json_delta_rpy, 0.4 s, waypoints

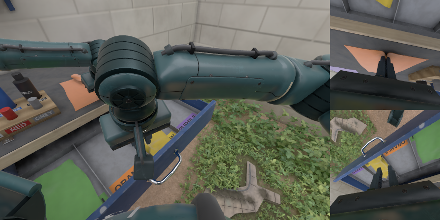R 290 123 902, 25 13 -96, -65 75 -7, 17. L 497 381 864, 28 50 -82, -87 50 0, 2. Base. Head 14 41. Camera 111 21 1174, 73 19 -66, 25 -97 0

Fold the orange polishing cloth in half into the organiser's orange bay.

{"right": {"position": {"x": 0.0, "y": 0.0, "z": 0.2}}, "left": {"position": {"x": -11.8, "y": -20.2, "z": -0.8}, "rotation": {"roll": -0.2, "pitch": 0.2, "yaw": 0.0}}, "base": {"forward": -0.1, "left": 0.1, "turn_left": 0.0}}
